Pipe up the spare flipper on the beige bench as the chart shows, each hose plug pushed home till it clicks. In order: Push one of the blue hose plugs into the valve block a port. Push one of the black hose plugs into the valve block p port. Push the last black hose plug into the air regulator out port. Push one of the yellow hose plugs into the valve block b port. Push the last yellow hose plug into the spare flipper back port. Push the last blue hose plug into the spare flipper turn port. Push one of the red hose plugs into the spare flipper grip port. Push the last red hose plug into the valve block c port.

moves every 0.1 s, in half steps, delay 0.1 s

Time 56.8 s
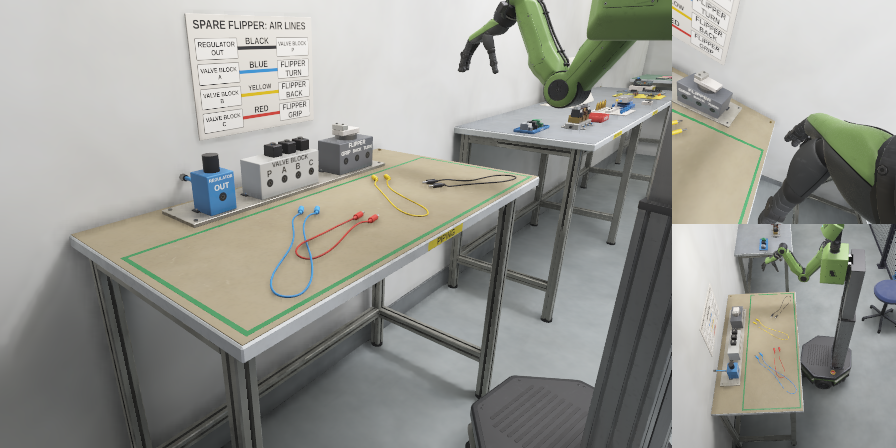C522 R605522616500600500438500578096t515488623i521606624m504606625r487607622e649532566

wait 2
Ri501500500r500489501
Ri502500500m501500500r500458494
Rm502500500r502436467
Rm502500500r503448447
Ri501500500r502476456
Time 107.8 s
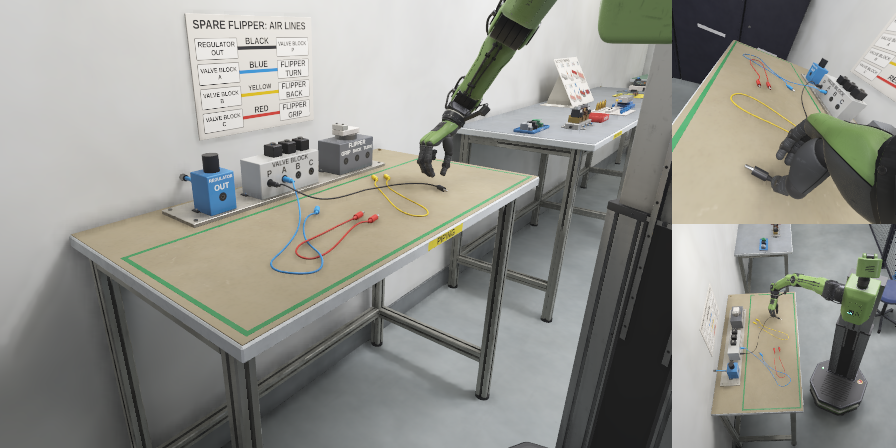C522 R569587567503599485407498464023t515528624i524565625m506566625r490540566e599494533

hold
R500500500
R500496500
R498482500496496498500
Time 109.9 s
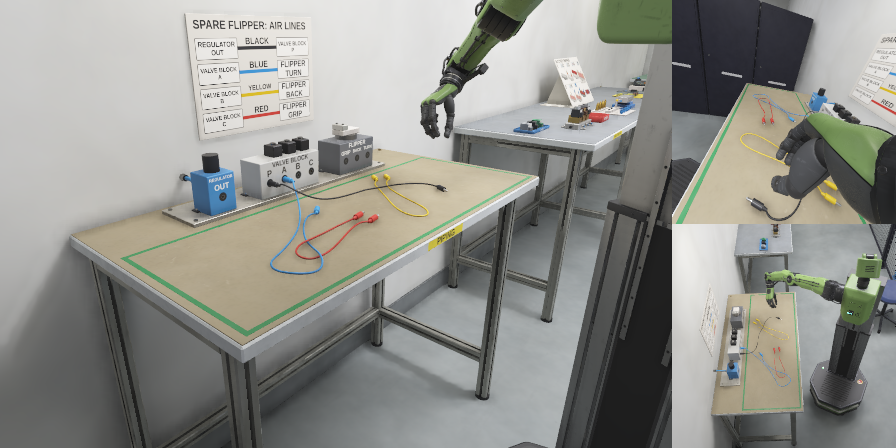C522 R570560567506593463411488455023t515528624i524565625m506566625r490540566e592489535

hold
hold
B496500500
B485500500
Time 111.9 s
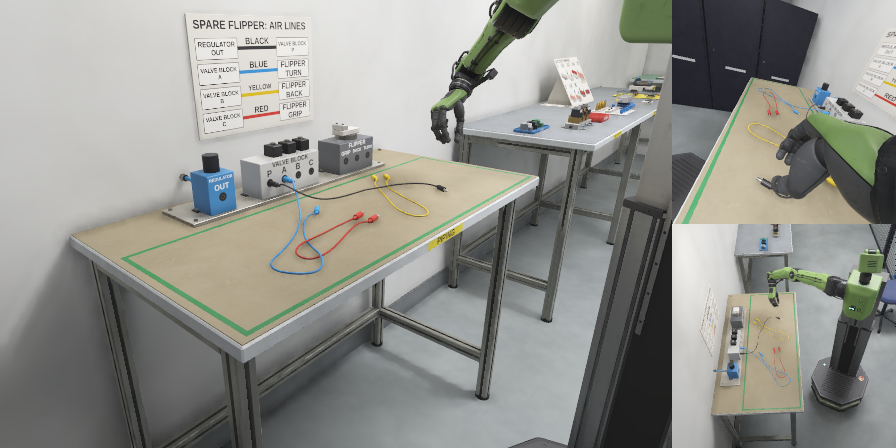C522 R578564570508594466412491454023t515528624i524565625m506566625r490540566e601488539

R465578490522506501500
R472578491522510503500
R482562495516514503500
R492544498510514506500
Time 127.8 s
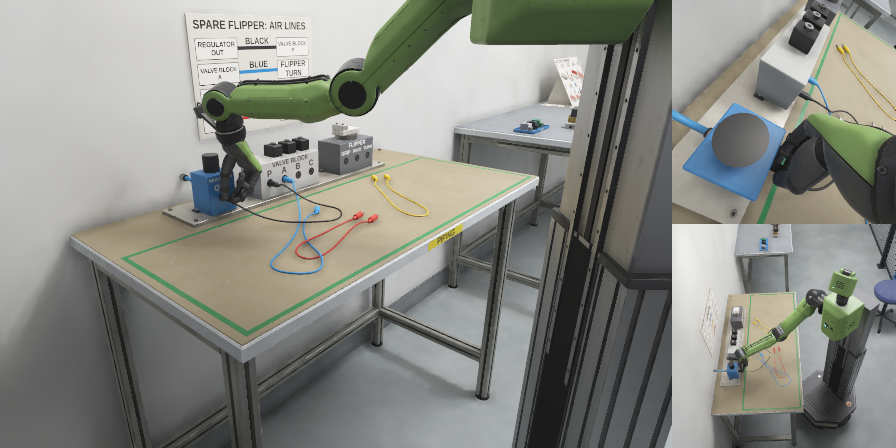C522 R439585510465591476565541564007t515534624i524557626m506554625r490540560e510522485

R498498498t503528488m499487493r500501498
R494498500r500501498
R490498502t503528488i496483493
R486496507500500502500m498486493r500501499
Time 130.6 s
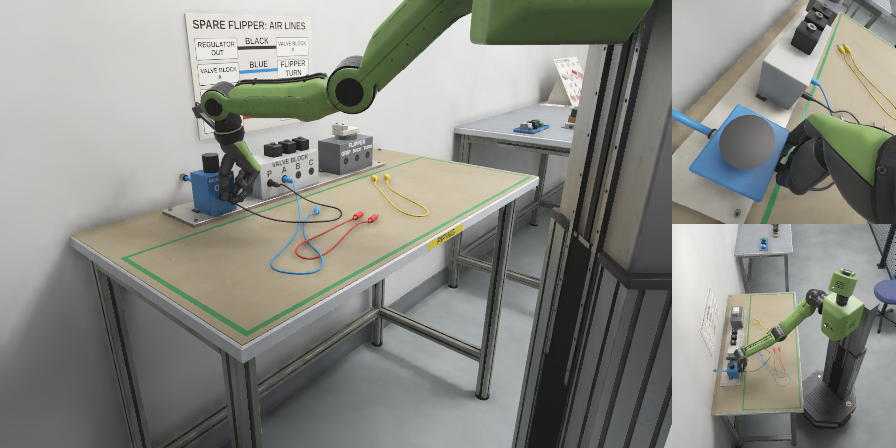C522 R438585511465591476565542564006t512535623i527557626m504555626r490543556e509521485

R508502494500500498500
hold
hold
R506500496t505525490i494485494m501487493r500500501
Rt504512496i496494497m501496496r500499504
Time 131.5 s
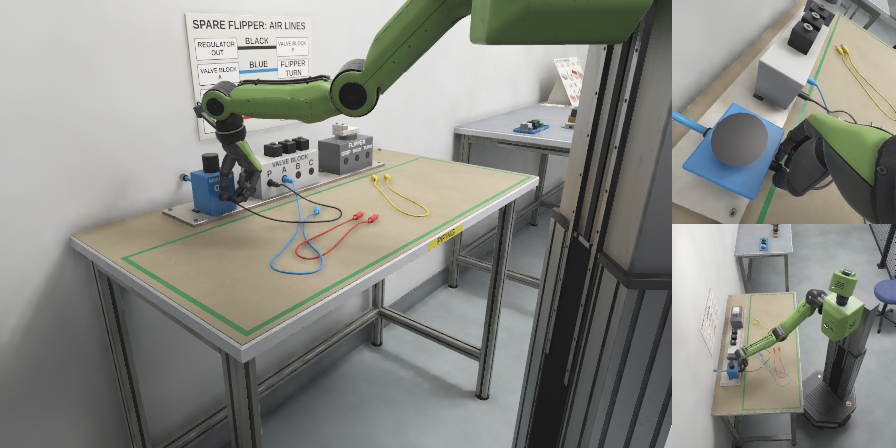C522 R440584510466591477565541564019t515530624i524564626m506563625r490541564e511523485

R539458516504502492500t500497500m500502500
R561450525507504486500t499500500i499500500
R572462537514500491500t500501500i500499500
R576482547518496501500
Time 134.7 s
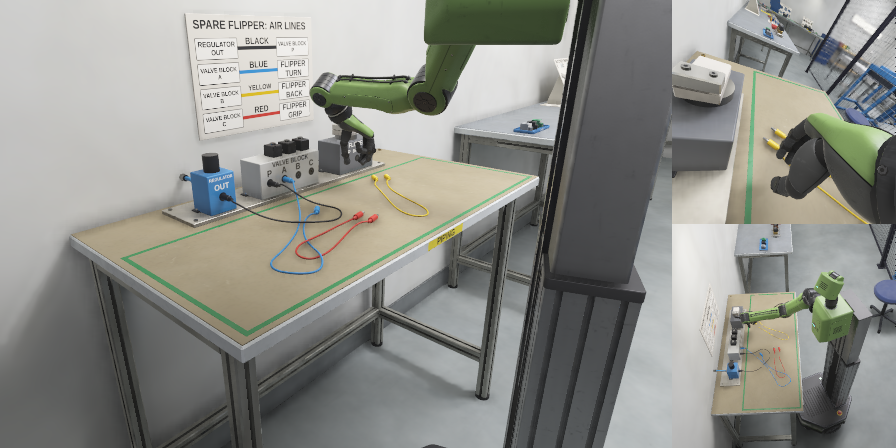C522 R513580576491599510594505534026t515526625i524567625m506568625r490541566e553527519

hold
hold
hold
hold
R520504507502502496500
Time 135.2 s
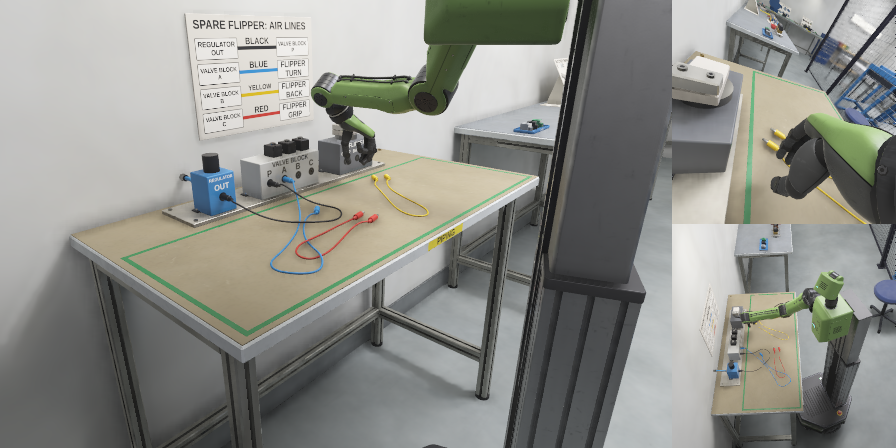C522 R514580576491599510594505534026t515526625i524567625m506568625r490541566e554527519

R541508516504502492500
R559516521506502490500
R567522525506502490500
R551526520504502492500
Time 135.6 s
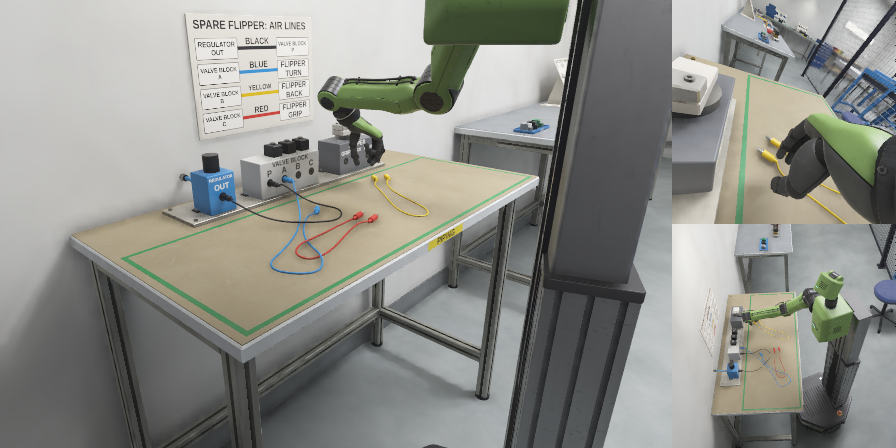C522 R522582580496599513594499533026t515526625i524567625m506568625r490541566e558526520

R529526511
R512514503
hold
hold
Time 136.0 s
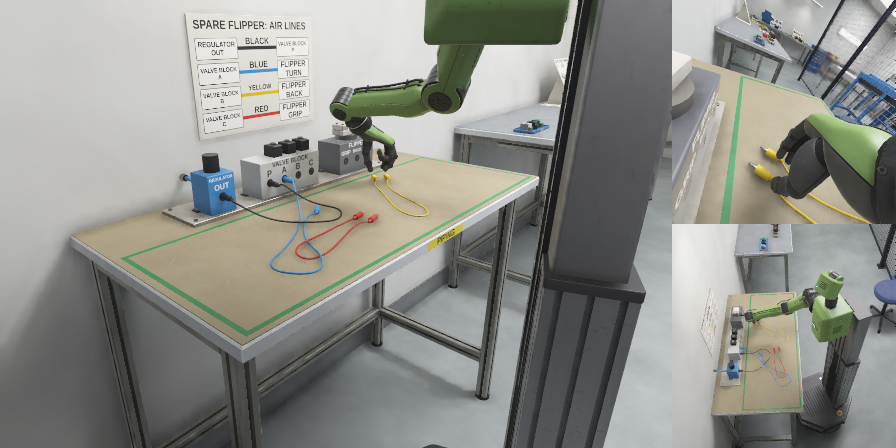C522 R530587583500599514595496532026t515526625i524567625m506568625r490541566e561526521

hold
R498520510498500502500
R495538520496500506500
R495540514496500506500
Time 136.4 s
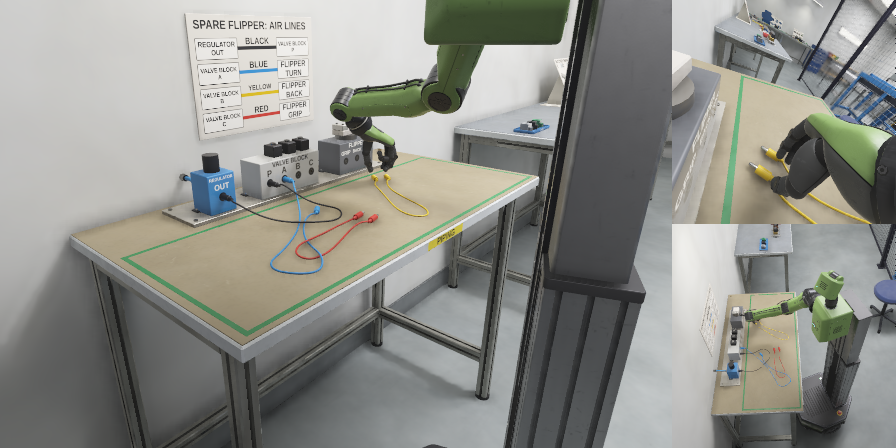C522 R530587583500599514595496532026t515526625i524567625m506568625r490541566e560526521

R498534504498498504500
R500518500
R500508500500500502500
R500508502m501502501
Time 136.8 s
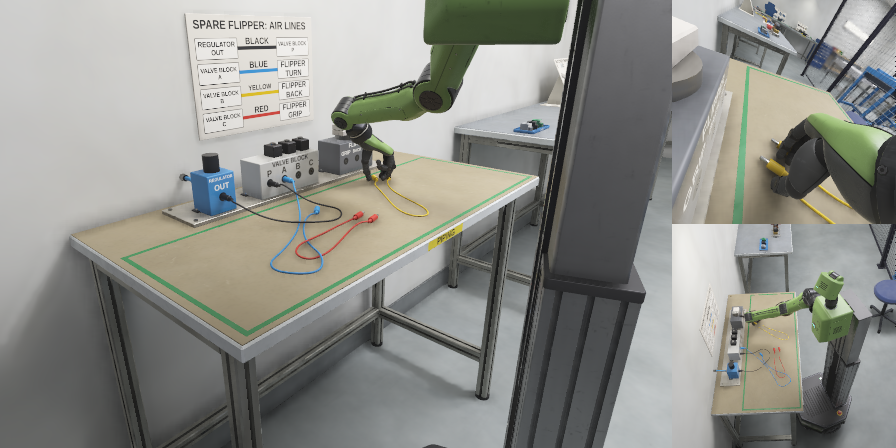C522 R529595585496599512595500533026t515526625i524567625m506566625r490541566e556526521

hold
hold
hold
Rt500501500i500499500
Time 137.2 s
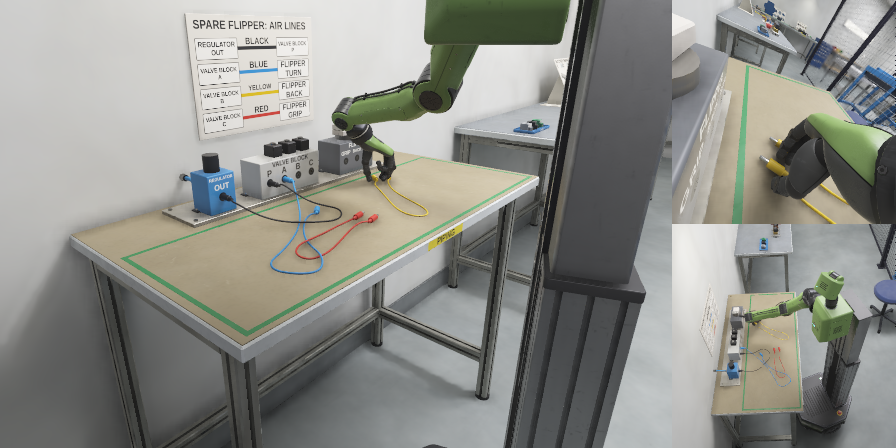C522 R529595585496599512595500532025t515526625i524567625m506566624r490541566e556526521

Rt500505500i500495500m500497501
hold
Rt500506500i500495500
Rt500505500i500494500m500496501
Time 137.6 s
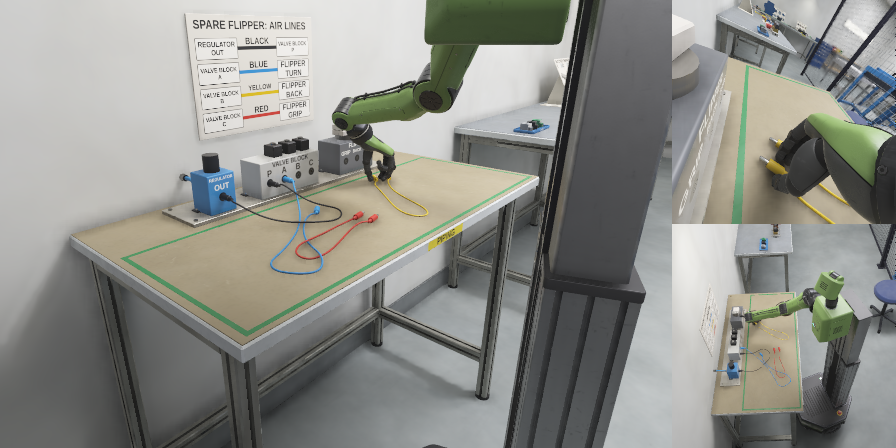C522 R529595585496599512595500532018t515530625i524563626m506564625r490541566e556526521

Rt500505500i500495500m500496501
Rt500505500i500494500m500496501
Rt500500499i500499500m500495500
Ri500500499m500494499
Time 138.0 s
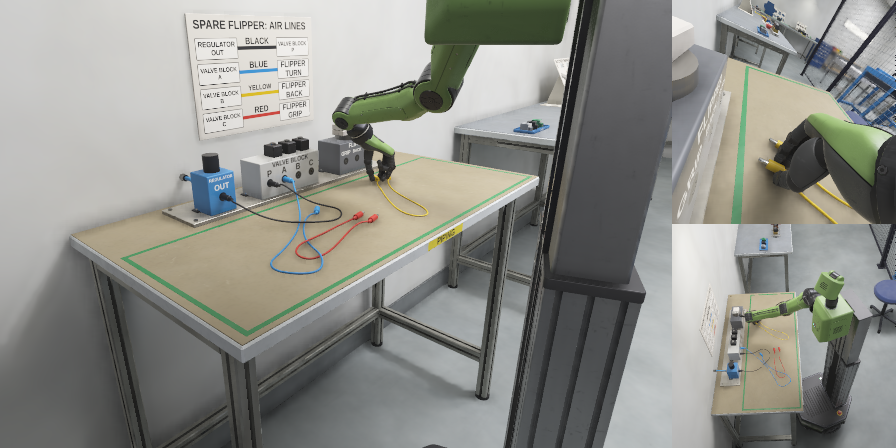C522 R529595585496599512595500532012t515534625i524559626m506562626r490541566e556526521

hold
Rm500495500
Rt501499500
Rm500496500
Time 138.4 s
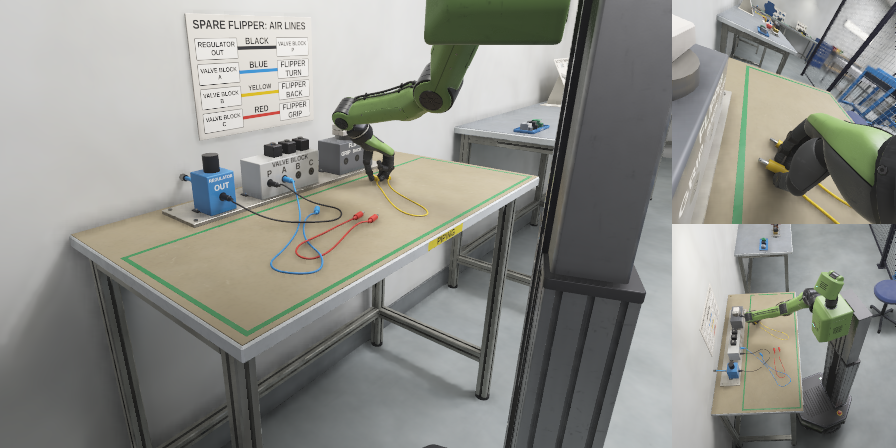C522 R529595586496599512595500532011t514532624i524559625m506558625r490541566e556526521

Rt501504499i499498499m500499499
Rt501511497i499495499m499496498r500500498
Rt501517495i498492498m499494497r500500497
Rm499493497
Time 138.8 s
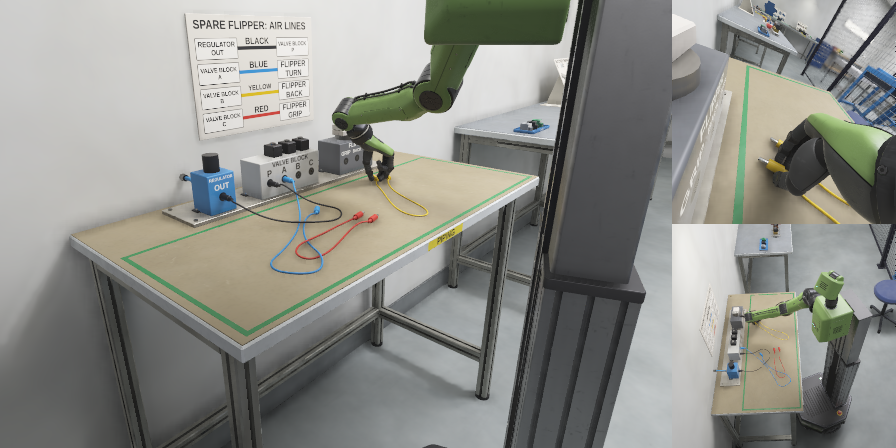C522 R529595586496599512595500532009t515534624i524558625m506556624r490541565e556526521

R496488496500500498500i499492497r500500497
R492462492500498496500r500500497
R477450471498492496500t501512496i499493497m500495498
R455458438492482500500t501510497i499494498r500500497
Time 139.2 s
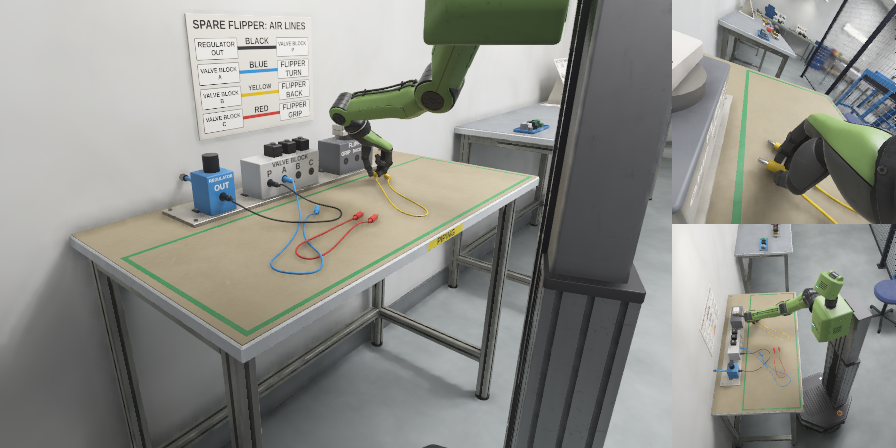C522 R527590584498599512594498534007t515535624i524557625m506556624r490541561e557526521

R440474417488474505500t502512496
R434486411488470509500t502514495i499493497m500494497r500501497
R430494413487470513500i498492497m500493497
R428498415487470517500t502515495i498491497r500501498
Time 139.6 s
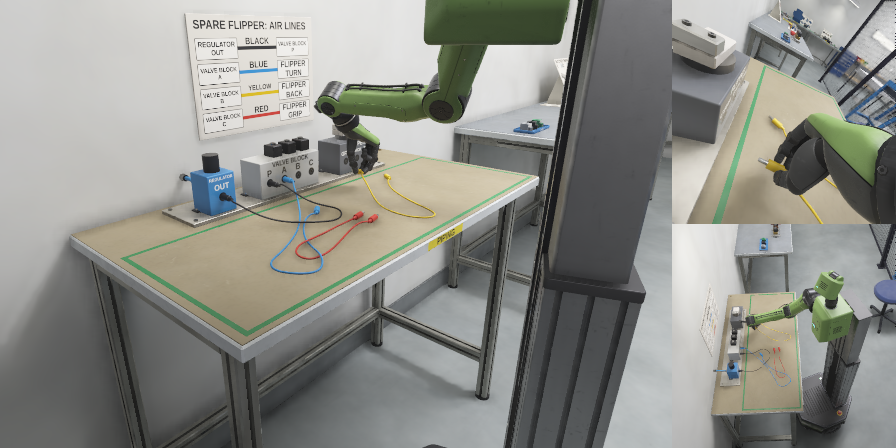C522 R514585566492600503585506552007t515535624i524558625m506556624r490541558e560531515

R422500419487472519500r500501498
R418502424487476519500
R425502443489482517500t501512496i499493497m499494497r500501499
R443502471493488512500t501510497i499494498m499495498
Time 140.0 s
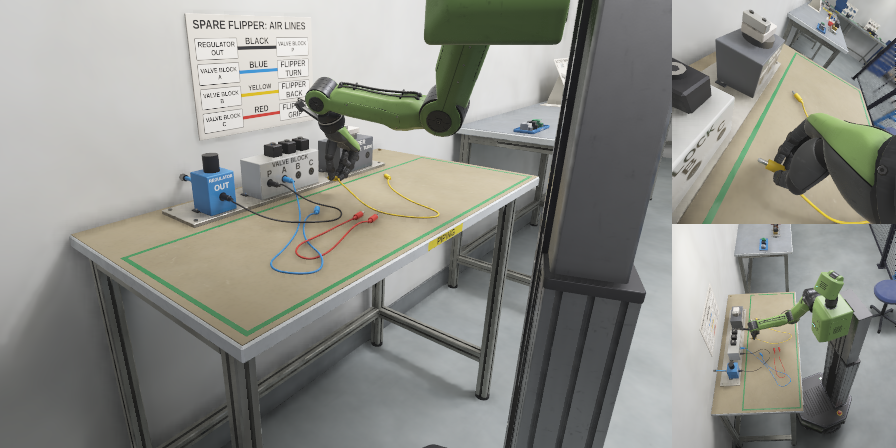C522 R500584551480598492573520565007t515535624i523557625m507556624r490542556e558536506

R463502490
R484502499
R496500500500500502500
hold
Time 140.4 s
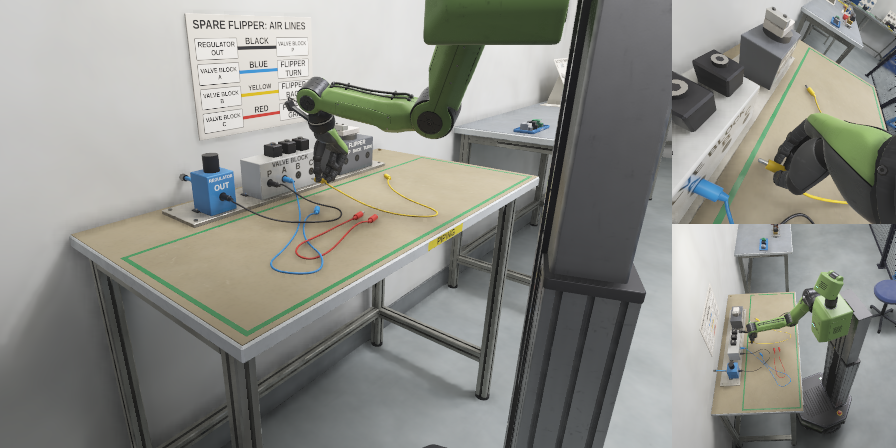C522 R491585547475596487568527568008t515534624i524557625m506556625r490543556e553537504

R500500498
R486500511500502502500
R463500530500502504500
R457498534498502504500
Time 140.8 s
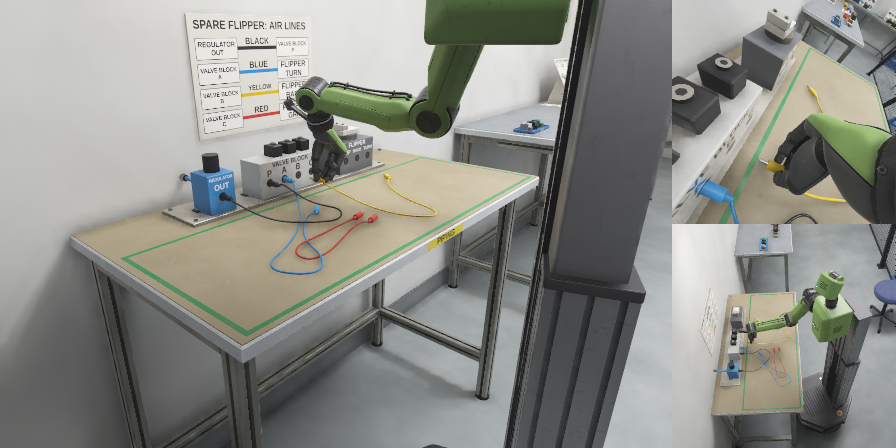C522 R490585547474596487568527568008t515534624i524557625m506556625r490543556e552537504

R469500523t501511497
R483500515500500502500t501510497m500496498
R490498510
R492498508
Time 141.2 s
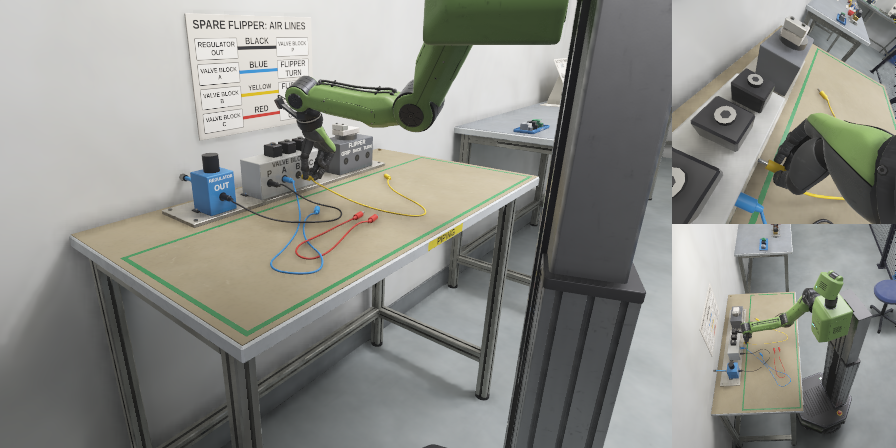C522 R482585553472595487568529567008t515534624i524557625m506556625r490543556e544534506

R490498508
R494500506500500500500
hold
Rt502511496
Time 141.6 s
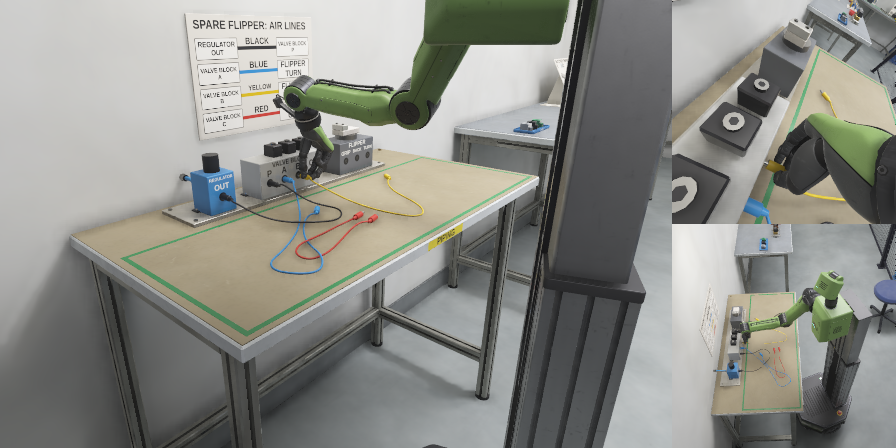C522 R481585555472595486568530567008t515534624i524557625m506556625r490543556e542533507

Rt502513496i498493497m499494498
R498500500t502510497i499494498m499496499
hold
R498500500m500496498
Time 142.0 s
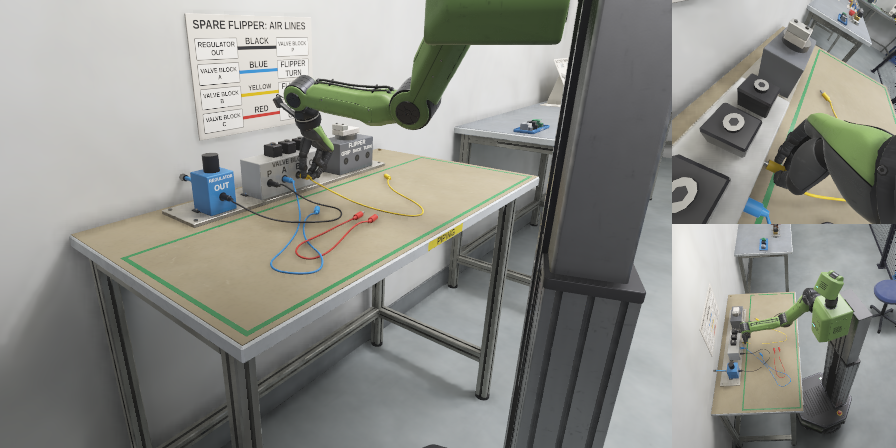C522 R481584555472595487568530567007t514534624i523557625m506556625r490543556e542533507

Rt502512496i499493497m500495497
R496500500t503514496i498492497m500494497
Rt503516495i498491497m500493497
Rm500494497
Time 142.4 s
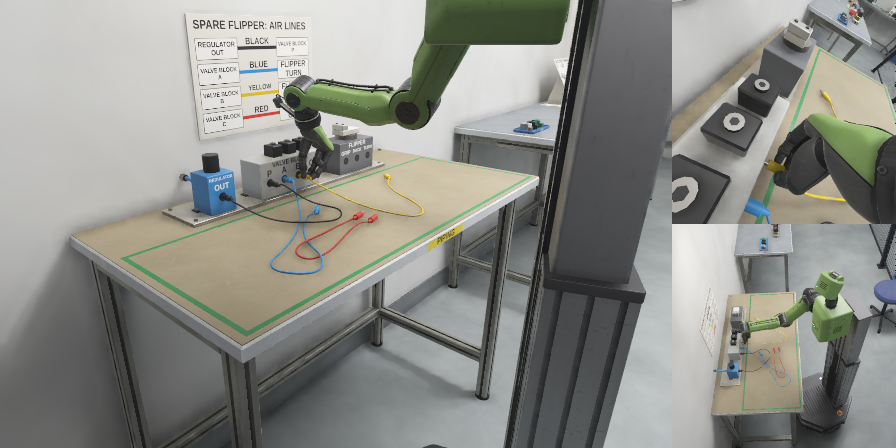C522 R481584555472595486568530567007t515534624i523557625m506556625r490543556e542533507

Rt503515495
R496500502t503519493i498489495m499492496
R492500504500500500500t504524490i498486494m499489495
R486498507t504525489m499489494
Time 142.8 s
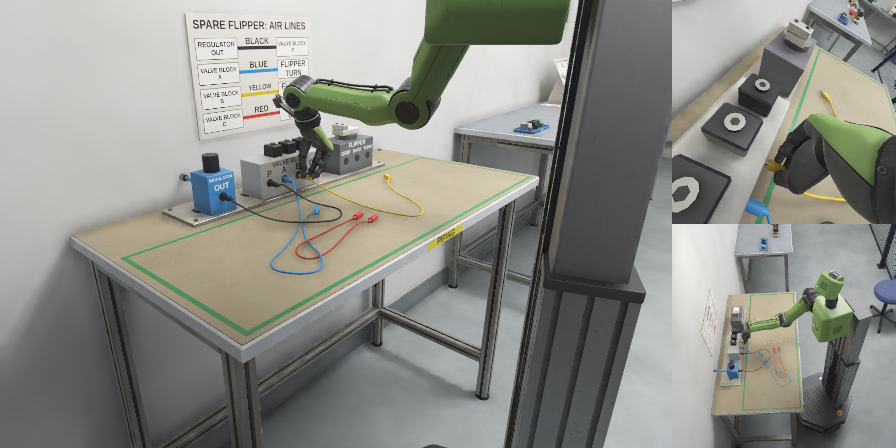C522 R481584555472595486568530567007t515535624i523557625m506556625r490543556e542533507

R482496509500500502500t505526489i497486494m500488494
R482496509
R482498509i497485494
R480498511500498502500
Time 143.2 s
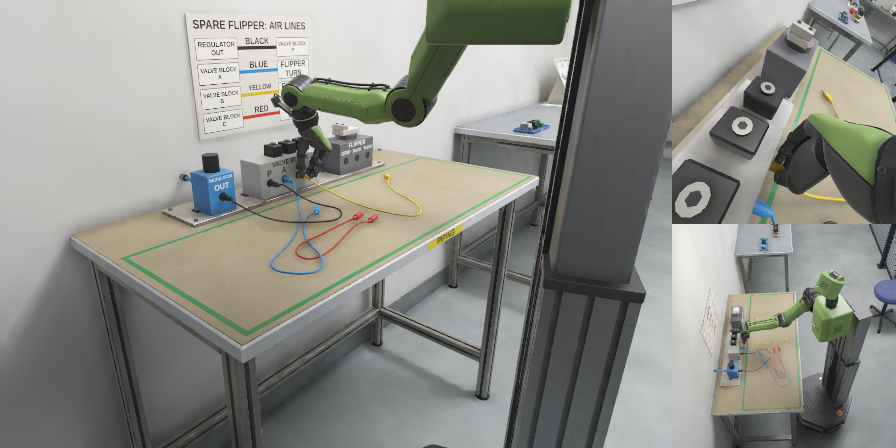C522 R480584556472595486569530566006t514536624i523557625m507555625r490543556e540532508

R476496511
R474496511500500504500t504526489i497487495m498488494
R472496511
R476496507
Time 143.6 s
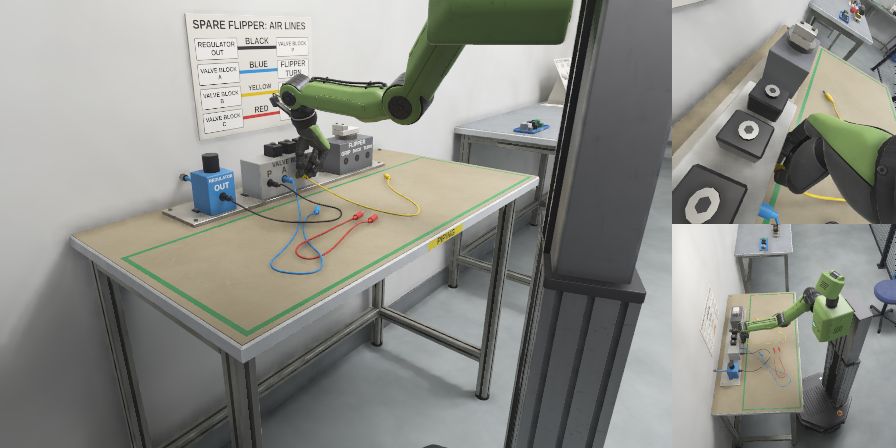C522 R479584557472595485569531566006t515536624i524557625m507556625r490543556e538530508

R480498509
R484500511
R490500506
R496502500504498502500
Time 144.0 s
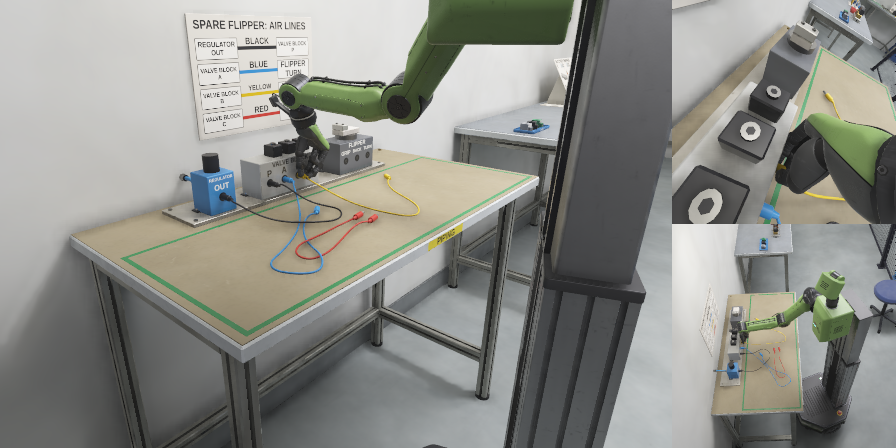C522 R478584557472595485569531566005t513537623i523558625m505557625r490543556e537530509

R504502496
R508502494
R506502494
R506502494t503526489i497485494m499486493
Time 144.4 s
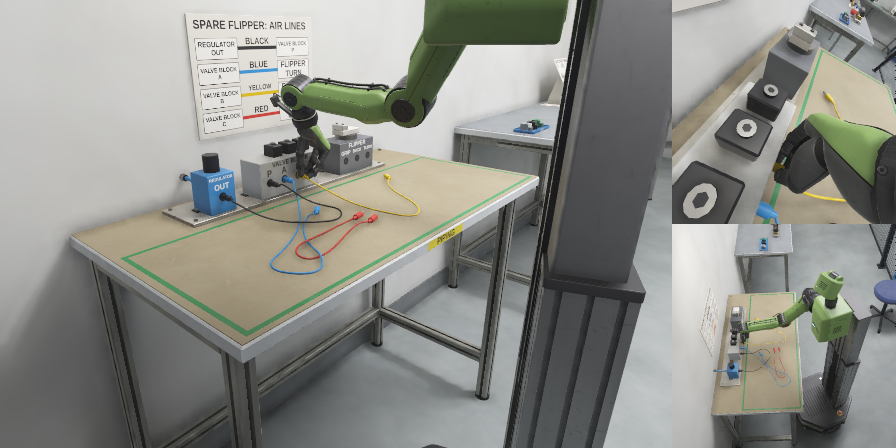C522 R479584557471595486568530567005t515537623i524558626m506556625r490543556e540532508

R506502496
hold
Rt503526489
Rt502517493i498492496m500493496r500499503
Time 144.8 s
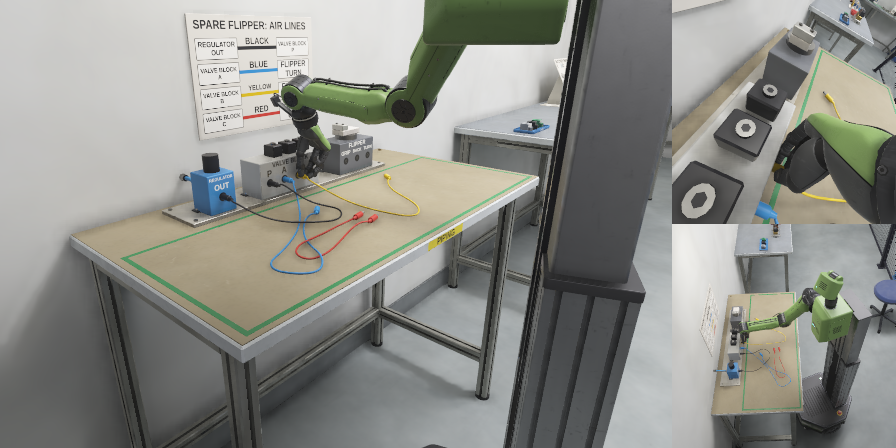C522 R479584557471595487568530567005t515536624i524557625m505555625r490543556e540532508

R508502498500500498500t501502498i499502499m501504499r500499505
R506500496t500492500i500508500m501510500r500496507
R506496498t499491501i500510501m501511501r500498507
R508484502t499490502r500499506
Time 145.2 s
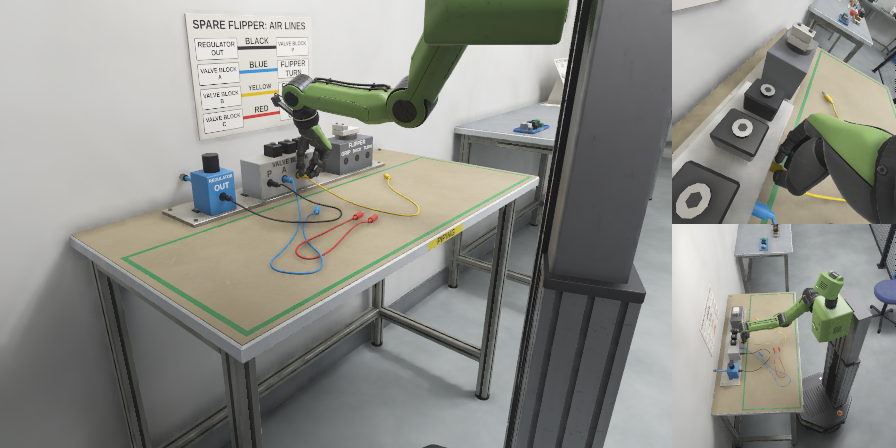C522 R480584556471595487568530567009t516535623i523559625m505558624r490541560e541532508

R514472507502502496500t500496501i500503500
R535470520506508492500
R553476532508512490500t500501500i500499500
R556494534505514488500
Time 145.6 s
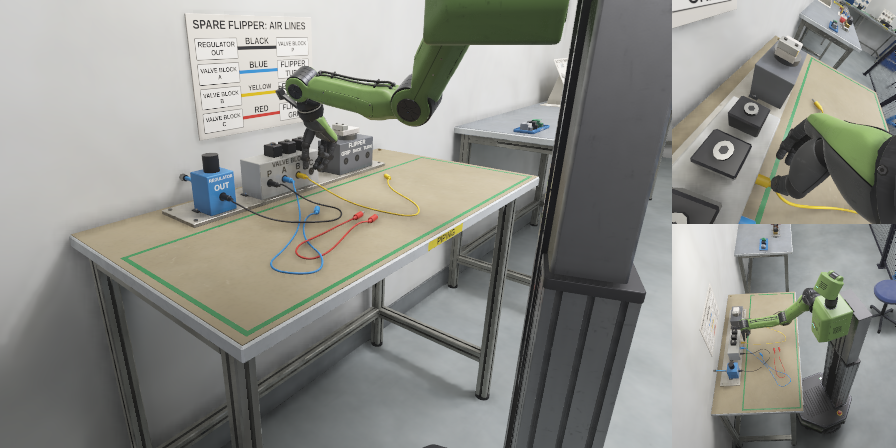C522 R486578559475596491572525565025t515527625i524566625m506566625r490540566e543531510

R545510530504514490500
R525510517
R506504504500502498500
Rm500499500
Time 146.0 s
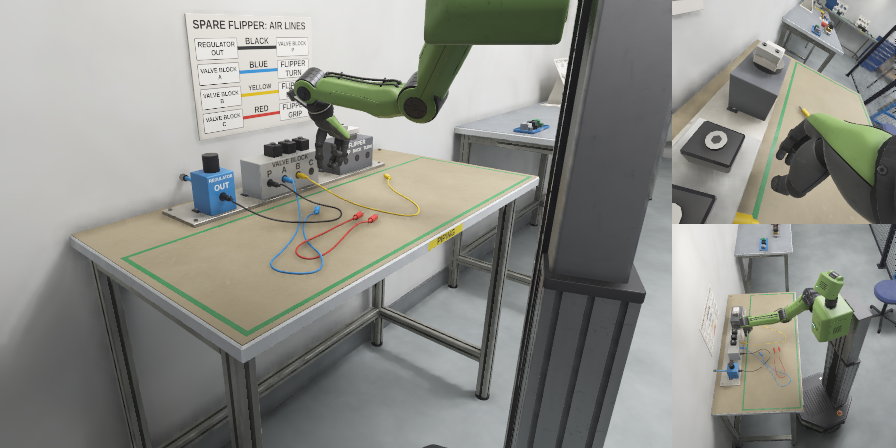C522 R493580565480598495578519560024t515527625i524566626m506566625r490540566e547530513

hold
R502500500
hold
hold
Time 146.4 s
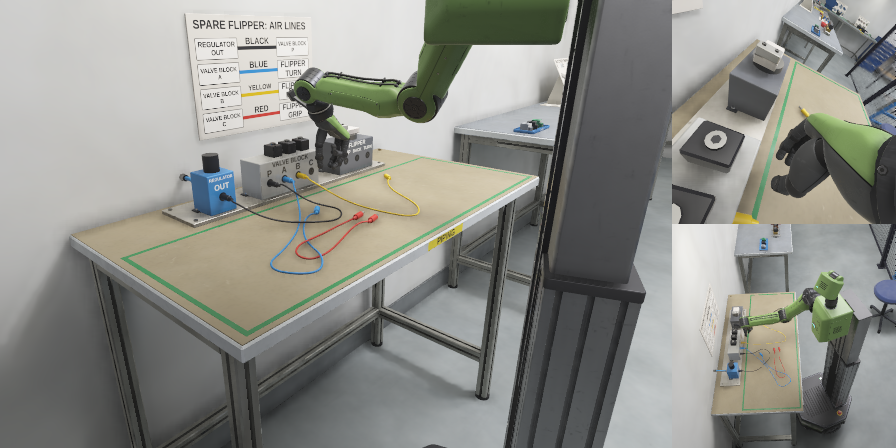C522 R494580565480598494578519560023t515527625i524566626m506565625r490540566e547530513

R502500500
hold
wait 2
B500500495
B500500485
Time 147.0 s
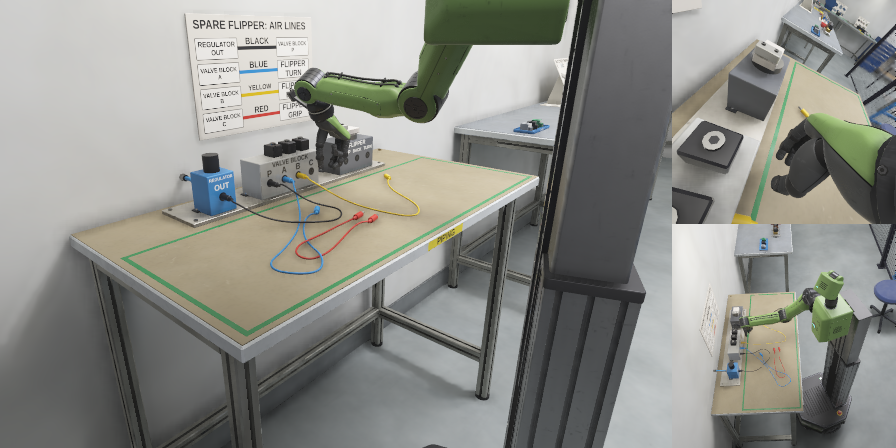C522 R494580565480598495578519560023t515527625i524566626m506565625r490540566e547530513

B500500477
B500500481
hold
hold
